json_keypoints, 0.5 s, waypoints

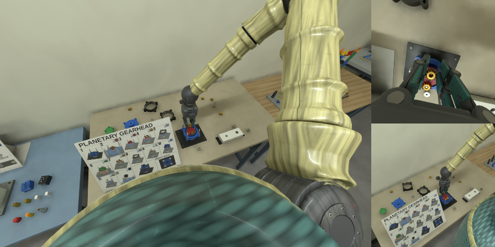R 595 -236 97, 0 1 -100, -5 -100 -1, 26. Base. Head -21 53. Camera 119 -28 787, 55 -22 -80, -37 -93 0
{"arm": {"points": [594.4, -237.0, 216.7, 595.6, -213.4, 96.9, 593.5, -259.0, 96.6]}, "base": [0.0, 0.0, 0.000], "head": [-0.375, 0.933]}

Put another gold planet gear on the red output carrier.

{"arm": {"points": [594.4, -235.5, 212.5, 594.4, -225.2, 92.5, 594.2, -245.2, 92.5]}}
